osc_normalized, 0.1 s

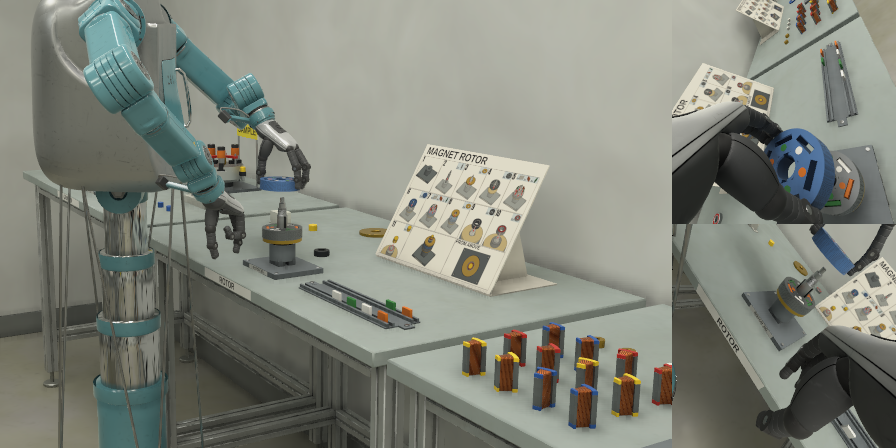R 249 -229 94, 0 0 -100, 64 77 0, 29, tips 15 16 124, 15 77 125, 6 44 74. L 354 -12 202, -2 0 -100, -87 49 1, 85, tips 16 3 124, 21 -96 125, 3 -96 126. Base. Camera 430 -2204 551, 2 98 -20, 100 -2 1

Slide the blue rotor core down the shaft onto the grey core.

[0.000, 0.000, 0.000, 0.000, 0.000, 0.000, 0.39, 0.000, 0.000, 0.000, 0.000, 0.000, 0.000, 0.000, 0.000, 0.000, 0.006, -0.018, -0.010, 0.001, -0.004, 0.012, -0.46, 0.000, 0.000, 0.000, 0.000, 0.000, 0.000, 0.000, 0.000, 0.000, 0.000, 0.000, 0.000]
